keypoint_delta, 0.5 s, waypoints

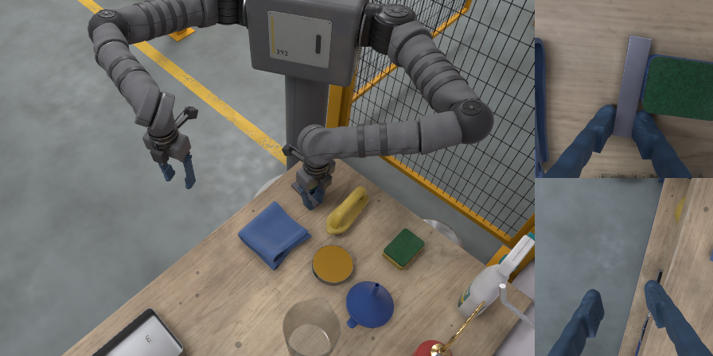R -265 917 653, 0 100 0, 91 0 -41, 45. L 79 1069 669, 0 100 0, 78 0 63, 19. Camera 1086, -4 82 57, 100 5 0

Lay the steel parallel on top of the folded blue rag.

R500500500500500500500500500 L495467495485501488514501512
